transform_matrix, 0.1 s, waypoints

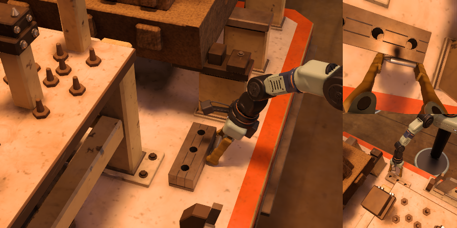R 509 -153 18, 40 1 -91, 3 -100 0, 74. Camera 289 702 934, 27 -68 -68, -94 -35 -3
matrix: 0.915 0.026 0.404 0.509 0.023 -1.000 0.011 -0.153 0.404 -0.001 -0.915 0.018; gripper: 0.074

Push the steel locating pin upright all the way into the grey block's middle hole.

matrix: 0.912 0.029 0.410 0.500 0.025 -1.000 0.014 -0.153 0.410 -0.002 -0.912 0.032; gripper: 0.062
